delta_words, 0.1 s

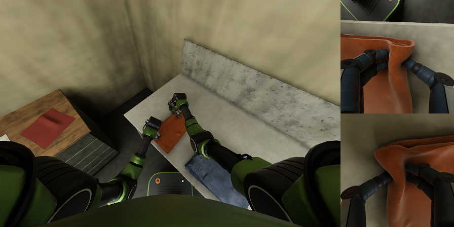R 45 839 527, 16 98 -12, 78 -20 -59, 22, tips 0 -17 141, 12 22 144, -12 23 144. L -113 839 331, 14 98 -15, -66 20 72, 22, tips 0 17 141, 12 -22 144, -12 -22 144. Base. Head 0 57. Camera 862, 0 84 54, 100 0 0

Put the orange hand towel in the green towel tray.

R right 4 down 2 near 3 tipaway 0 close 22t500509498i500490499m500490499 L right 3 down 1 near 3 tipaway 0 close 22t500491498i500510499m500511499 B500500500 E501500
